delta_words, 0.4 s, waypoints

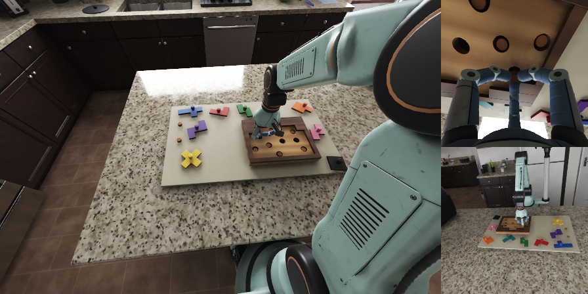R 166 503 386, 0 100 0, -97 0 24, 13, tips 0 -14 133, 13 7 132, -13 7 132. Base. Camera 554, 0 84 54, 100 0 0

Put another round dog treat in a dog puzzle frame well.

R down 9 near 1 close 13t500503498i495498497m504497497 B500500500
